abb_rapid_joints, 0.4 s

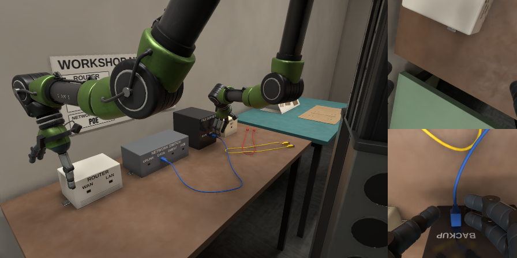R joints 33 -2 85 -43 -64 -93, 402 -507 85, 15 -10 -98, 23 97 -6, 27, tips 0 -23 145, 12 22 147, -12 21 147. L joints 0 27 64 0 -111 0, 639 222 176, 34 0 -94, -94 0 -34, 126, tips 0 75 145, 12 -74 147, -12 -74 147. Torso joints 816. Base. Camera 27 560 514, 42 -84 -35, -90 -44 0
T_ROB_R: MoveAbsJ [32.7,-1.8,84.5,-42.5,-64.1,-93.2], vmax, fine, tool0;
T_ROB_R: g_MoveTo 26.8;
T_ROB_R: Set_thumb [0.0,-22.6,145.4];
T_ROB_R: Set_index [11.5,21.7,146.5];
T_ROB_R: Set_middle [-11.5,20.9,146.7];
T_ROB_L: MoveAbsJ [0.2,27.1,64.1,0.1,-111.2,-0.2], vmax, fine, tool0;
T_ROB_L: g_MoveTo 126.1;
T_ROB_L: Set_thumb [0.0,75.2,145.4];
T_ROB_L: Set_index [11.5,-74.1,146.5];
T_ROB_L: Set_middle [-11.5,-74.1,146.5];
Set_torso [815.8];
Set_base [0.0,0.0,0.0];

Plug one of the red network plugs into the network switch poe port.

T_ROB_R: MoveAbsJ [34.1,-4.4,87.7,-42.5,-75.3,-81.7], vmax, fine, tool0;
T_ROB_R: g_MoveTo 20.4;
T_ROB_R: Set_thumb [0.0,-18.9,145.3];
T_ROB_R: Set_index [11.5,17.9,146.5];
T_ROB_R: Set_middle [-11.5,18.4,146.7];
Set_base [0.1,0.0,0.0];
